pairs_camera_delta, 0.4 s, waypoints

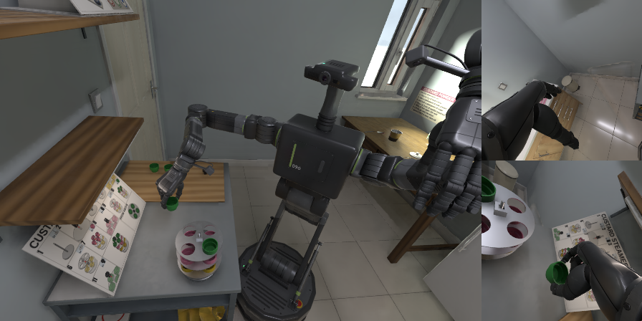R -259 154 814, -23 75 62, -54 43 -72, 28, tips 15 16 124, 15 74 125, 6 45 63, -10 43 56, -22 42 51. L 297 37 356, -9 83 55, 55 -42 72, 96, tips 15 12 123, 21 -106 124, 4 -106 125, -13 -107 122, -28 -104 102. Base. Camera 783, 9 -82 -56

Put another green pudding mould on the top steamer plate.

R: position x=+67 y=+38 z=-69 rotation rx=+0.0 ry=-0.3 rz=-0.3 grip=-15 thumb thumb_x=+0 thumb_y=+10 thumb_z=-1 index index_x=+1 index_y=-10 index_z=-2 middle middle_x=+0 middle_y=+0 middle_z=+1 ring ring_x=+0 ring_y=-1 ring_z=+0 little little_x=+0 little_y=+0 little_z=+0 | L: position x=+0 y=+1 z=-1 | base forward=+0 left=+0 turn_left=+0.0
